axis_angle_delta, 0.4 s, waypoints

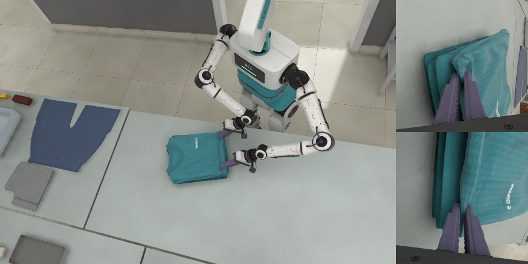R 429 24 883, 49 -41 -77, 59 -49 64, 8. L 546 164 882, 63 -53 -57, 44 -37 82, 8. Base. Camera 853 708 2540, -19 -43 -88, -72 67 -18

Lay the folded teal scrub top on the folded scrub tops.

right position: -0.1 0.0 0.0; rotation: 0.56 0.83 0.02 0.4; gripper: 2.8
left position: -0.1 0.1 -0.2; rotation: 0.29 0.94 -0.19 0.2; gripper: 2.3
base: 0.0 0.0 0.0
